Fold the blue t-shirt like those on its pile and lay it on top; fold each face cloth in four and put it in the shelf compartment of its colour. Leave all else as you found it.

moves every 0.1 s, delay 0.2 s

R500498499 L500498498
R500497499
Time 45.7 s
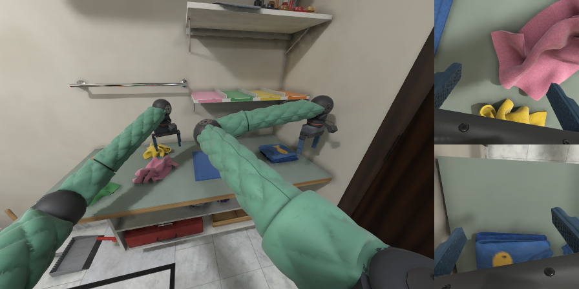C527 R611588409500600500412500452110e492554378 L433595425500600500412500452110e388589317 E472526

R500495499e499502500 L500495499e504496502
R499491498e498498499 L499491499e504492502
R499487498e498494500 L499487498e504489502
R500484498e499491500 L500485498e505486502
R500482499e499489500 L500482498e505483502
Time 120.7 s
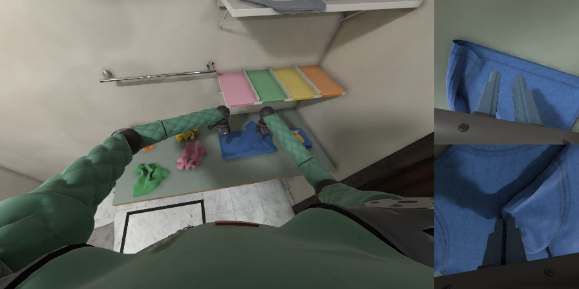C555 R575706405503599484517484403002e623657296 L510698392505596473483528595019e406620334 E491554

R499498499
hold
L500499497501500500492
L503499490504500500500
L506499481506500501500e497501499
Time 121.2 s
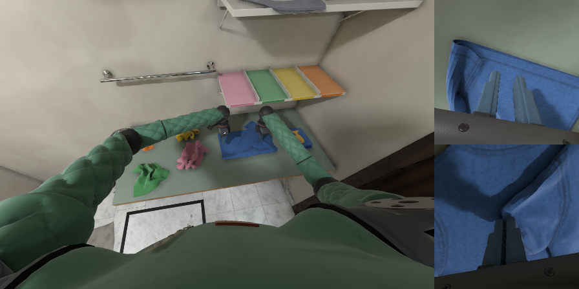C555 R575706405504599483517483403002e622657297 L510698392505596473483528595019e406620334 E491554

L510501473509500501500
L513502470511500501496
L514505471512500502500
L514507472512500502497
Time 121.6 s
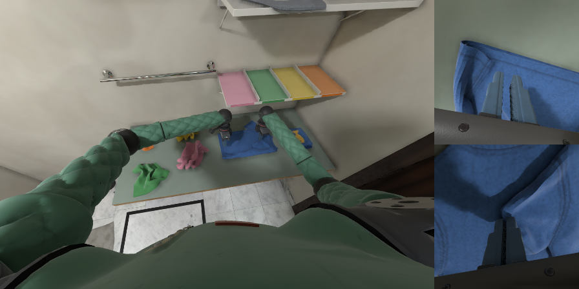C555 R575706405504599483517483403002e622657297 L513699384503598483483518597003e402621332 E491554

L513512477510501501500
L510517482508500501500
L505518488
L501515494
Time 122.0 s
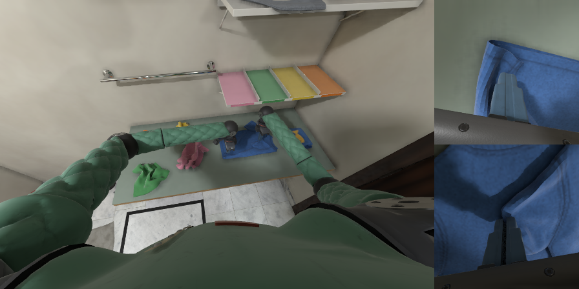C555 R575706405504599483517483403002e622657297 L519703374501600499483502599000e403625330 E491554

L499507498
hold
hold
R500498497 L499499497
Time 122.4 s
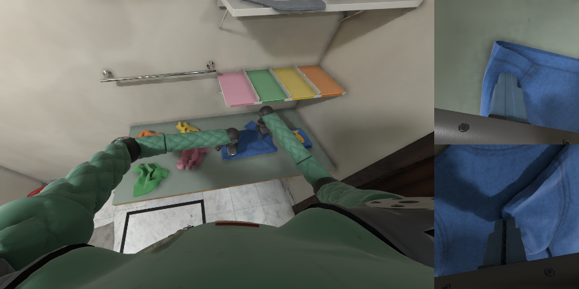C555 R575706405504599483517483403002e622657297 L520709372500600501483499598000e404627329 E491554

R500499496 L500498494
R500499494 L501498491
R500499494 L501499490
R500498494 L501499490
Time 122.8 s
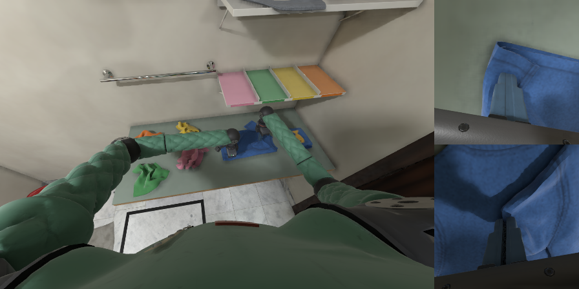C555 R575706404504599483517483403002e622657297 L520709371500600501482499598000e404628329 E491554

R500498494 L501498491e503499501
R500499495 L501498493
R500499496 L500499495
hold
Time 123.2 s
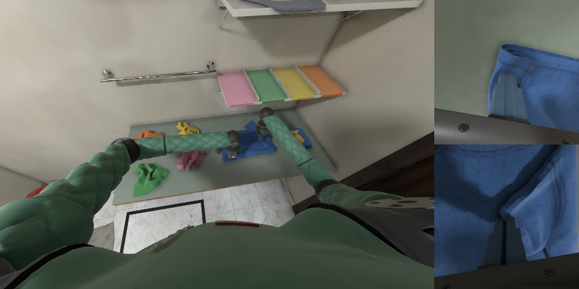C555 R575706402504599483517483403002e623658295 L521709367500600501483499598000e403628328 E491554

L499498498
R500498499
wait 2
R499499501499500500500 L500499501
R498499504498500500500 L499499503
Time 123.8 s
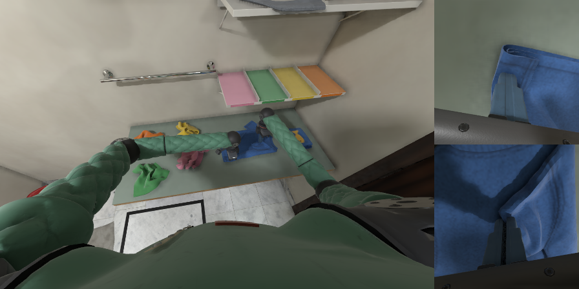C555 R576707402504599483517483403002e624658294 L521709366500600501483499598000e403628328 E491554

R497500506498500499500 L498499505
R497499507498500499500 L498498505
R498499504 L499498503
hold
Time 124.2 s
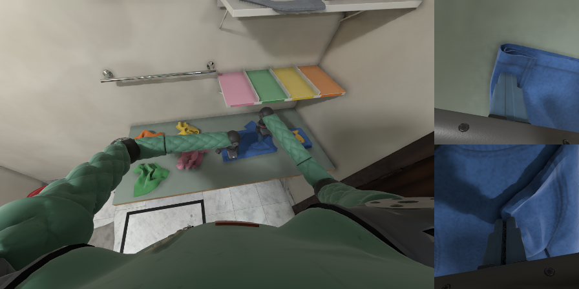C555 R575707404504598481516480403002e621657298 L521709368500600501483499598000e403628328 E491554

hold
hold
R499498499500500500518
hold
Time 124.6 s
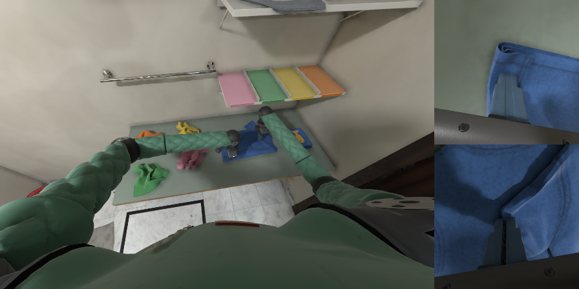C555 R575707405504598480516480403002e621657298 L521709369500600501483499598000e404628328 E491554

hold
hold
hold
hold
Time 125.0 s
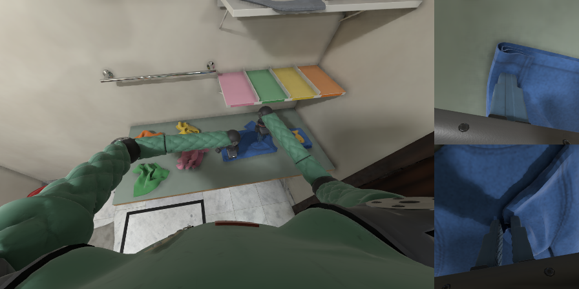C555 R575707405504598480516480404020e621657298 L521709369500600501483499598000e404628328 E491554

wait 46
R499492508502500500500e492500509 L498486500
R498487515504500501500 L497476501
R497488513 L498480502
L499493499
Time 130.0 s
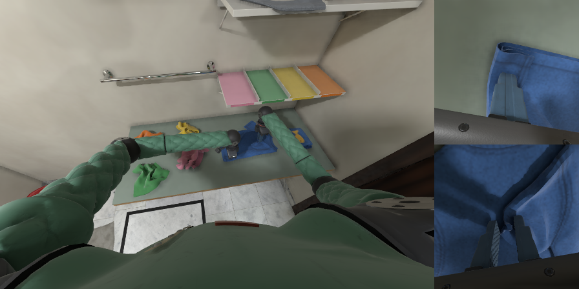C555 R575707406504598481516480403020e621657299 L520707369500600500483500598000e403627329 E491554

hold
hold
R499497507501500500520 L497497507500500500538
R497496515503500500500 L493496517
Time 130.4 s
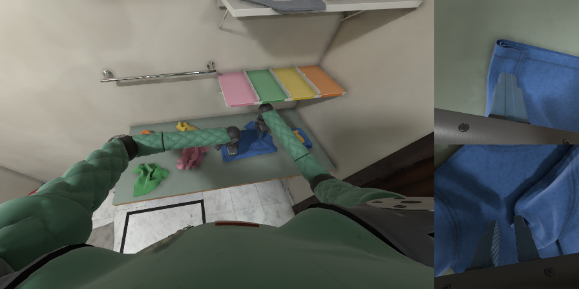C555 R574704409503599483517483403020e620657301 L520702369500600501483499598000e402625330 E491554

R494495524504500500500 L490496526
R493496528504500500500 L489497531
R492496531505500501500 L488496535
R492497530505500501500 L488496536e507489509
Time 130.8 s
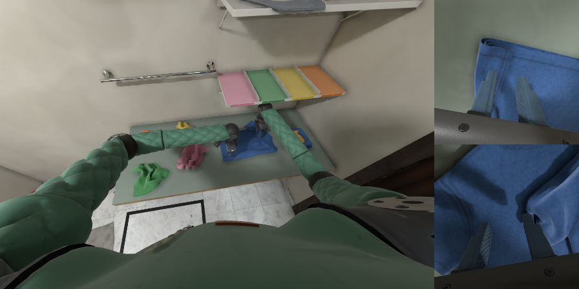C555 R573703417503599487517487402040e616655307 L517702377500600500483500598038e402623331 E491554

R494496529504500501500 L488497534
R495496528503500500500 L489498533500500500500
R495497528 L489499534498500500500
R494499527 L489500536497500499500
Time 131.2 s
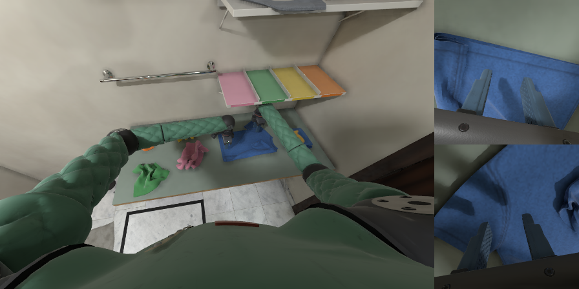C555 R571703429502600492517492402040e611652315 L513702392500600500483500598038e404619334 E491554

R495500527 L490502535497500499500
R495502527 L491503534498500499500
R495504524 L492505528498500499500
R495506521500500500500 L493507523498500500500e524498507
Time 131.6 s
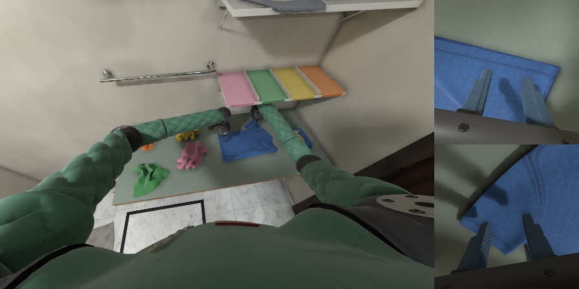C555 R569703441502600493517493402040e604648324 L509702407501600495483505598038e409617336 E491554

R497507516 L495509517e524499506
R498507510500500500500 L497508512500500500500
R499504504 L498506505
R499500501
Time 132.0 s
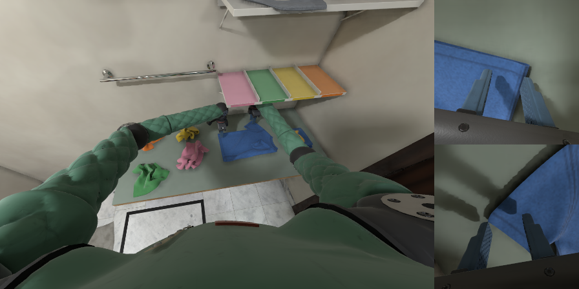C555 R567706449502600492517492402040e600645330 L506706415501600493483507598038e414616338 E491554

L498498499500500500500
L499498499
hold
hold
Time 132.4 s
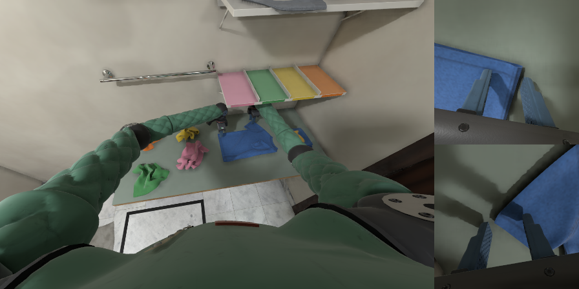C555 R567708450502600492517492402040e598644331 L506708417502600492483508598038e416617338 E491554

R500499499 L499501499
R500501499499501500500 L499503499
R500502499 L499504499
R500502500 L499504499
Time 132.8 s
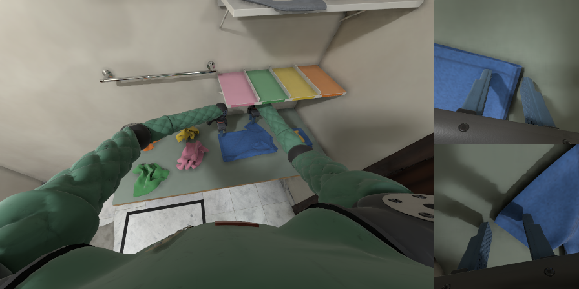C555 R567709451502600492517492402040e598644331 L506708417501600492483508598038e416617338 E491554

R500502499 L499504498
R500502499 L499504498
hold
hold
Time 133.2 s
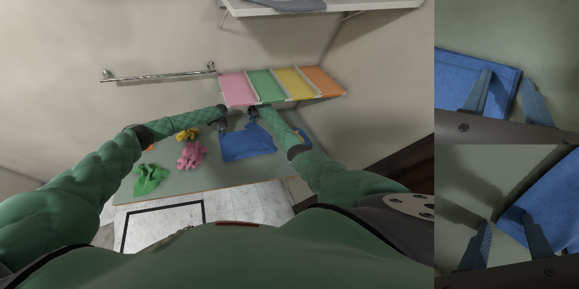C555 R567710451502600491516491402040e597644332 L506710417501600492483508598038e417618337 E491554

hold
R500500499500500500492 L500502499499500500492
hold
R500501499
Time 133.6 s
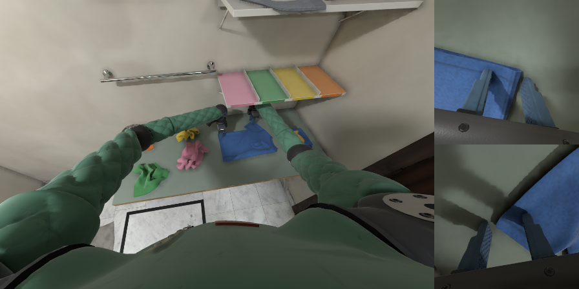C555 R567710451501600492516491402040e597644332 L506711418501600493483507598038e417618338 E491554

R499500499499500499492 L500502498499500499492
hold
R499500498500500500492 L500502498500500500492
hold
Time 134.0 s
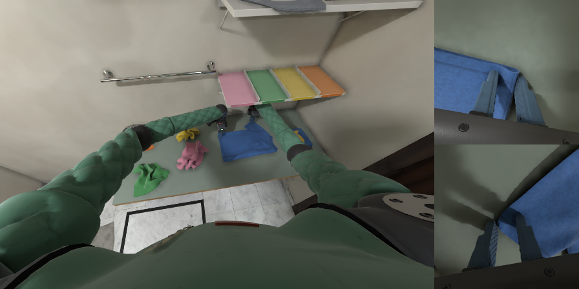C555 R568711452502600491516491402024e597644333 L506711418502600492483508598023e418618338 E491554

R499500499500500500493 L500501498500500500494
hold
R499500499500500500497 L500502499500500499497
hold
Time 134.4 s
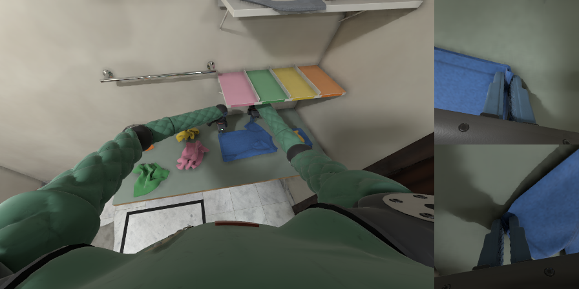C555 R567711452502600491516491402009e596644333 L506711418501600492482508598008e418618338 E491554

R499500499500500500497 L499502499500500500497
hold
hold
hold
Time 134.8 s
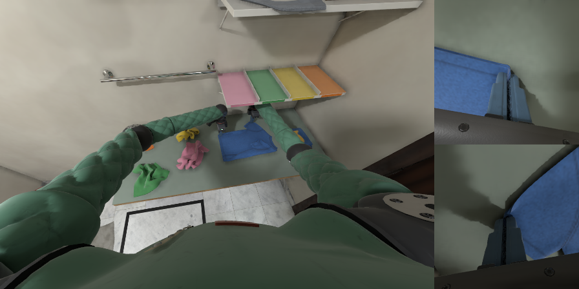C555 R568711452502600491516490402002e596644333 L506711418501600492483508598003e418619338 E491554

hold
R499494497504500500500 L500499498501500500500
R499487496508500501500 L500496498503500500500
R500481494512500502500 L500492497504500500500
R501477493514500502500 L499489496505500500500
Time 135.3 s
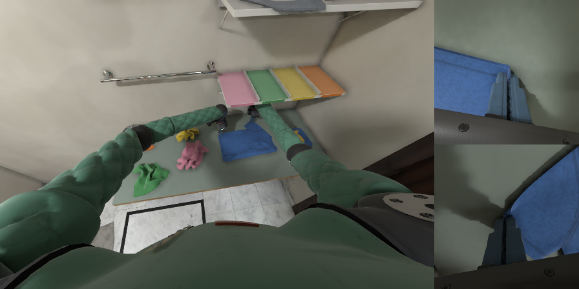C555 R567710451502600494516494402002e599646330 L506711418501600492482508598003e417618337 E491554

R500478492515500503500e513513477 L499489496506500501500
R500481492516500503500 L500491496506500501500
R500484492516500503500 L501492497506500501500
R501485492516500503500 L500494497507500501500
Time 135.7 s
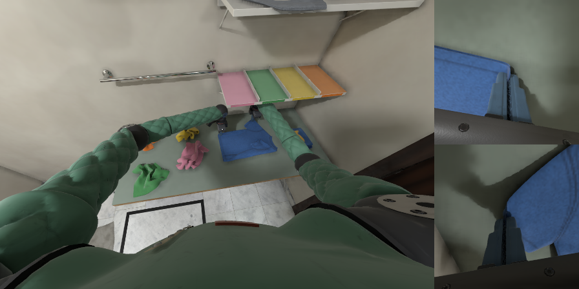C555 R568702449499599511516511402002e606650321 L506708416501600499482501598003e413617337 E491554

R501484491516500503500 L499494496507500501500
R501484488516500503500 L499494494507500501500e497497501
R502483485516500502500 L500492494507500501500
R502482483516500502500 L500492494507500501500
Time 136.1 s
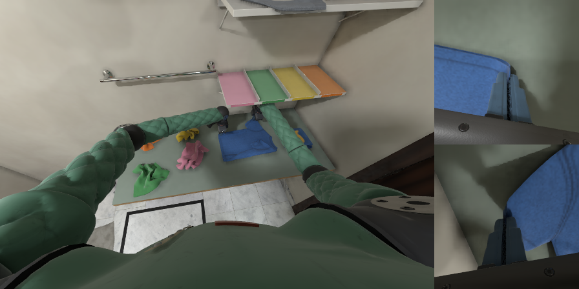C555 R568696445494593535515536408002e616656305 L506705415499600509482491598003e408616337 E491554

R502482481515500503500 L500493493507500501500
R502483480514500503500 L500494492507500501500
R502484479512500502500 L501494492507500501500
R502486477509500501500e507506475 L501495493508500501500
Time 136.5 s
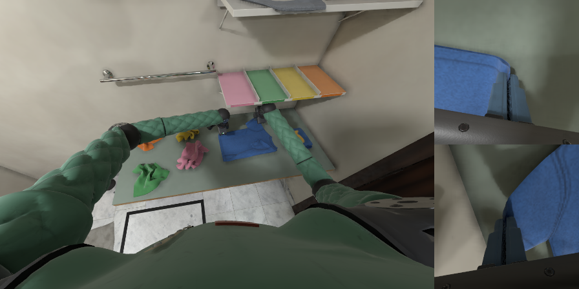C555 R569690439491585553514553417002e622659294 L506703414497598518483482597003e405615337 E491554

R503488476e506504480 L501496492508500501500
R504490476 L501496491507500501500
R504491475 L501497490507500502500
R504494475 L501497490507500502500
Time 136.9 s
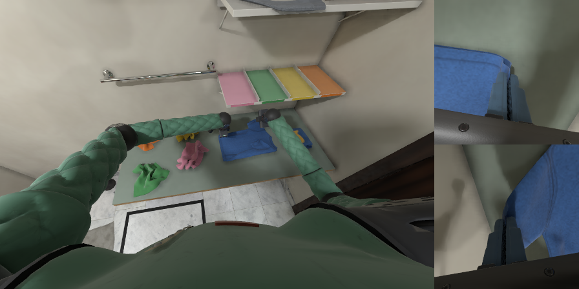C555 R571683429490577563512564424002e628661279 L507701411496595530483470594003e402616336 E491554

R503498474 L501497490507500501500
R503501473499500500500 L501498490507500501500
R503505474498500500500e505501484 L501500489506500501500
R504507476498500499500e503501486 L500501489506500501500
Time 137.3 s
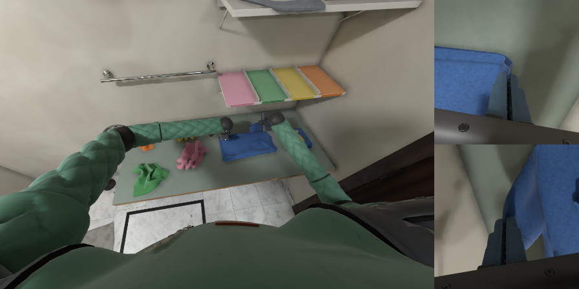C555 R572682421490577563512564424002e632661273 L508701407494592538484462591003e400616335 E491554

R503509476497500499500e504501487 L500502490507500501500
R503511477497500499500e505500488 L500502491507500501500
R502514478496500500500e503500489 L501503491507500501500
R502517480496500500500e502500491 L501503492507500501500
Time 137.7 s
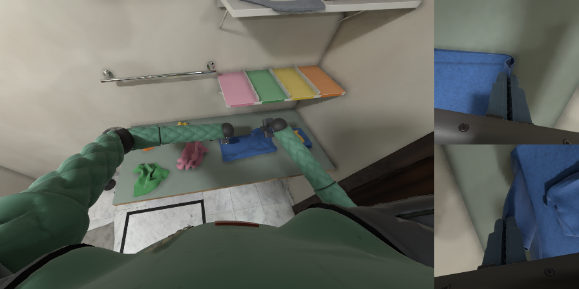C555 R574686409490579560513561422002e636660264 L508701403492588547485452586003e399619334 E491554

R502520481495500499500e500500493 L500505492507500502500
R502521483495500499500e499501495 L500506493506500501500
R501520486495500499500e498501498 L501505494506500501500
R501519488495500499500e498502500 L501505495505500501500
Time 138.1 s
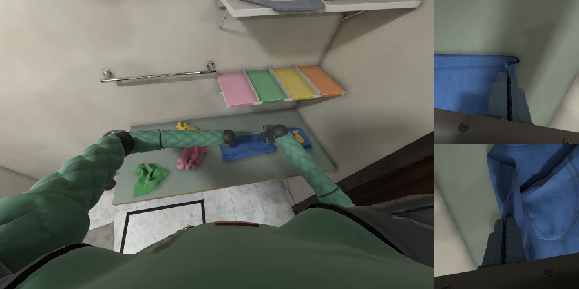C555 R576694402491583555513556418002e637660259 L509704400490583555486444582003e399621332 E491554

R501515491496500499500 L500504495504500501500
R501511493 L500503496503500500500
R500505496499500500500
hold
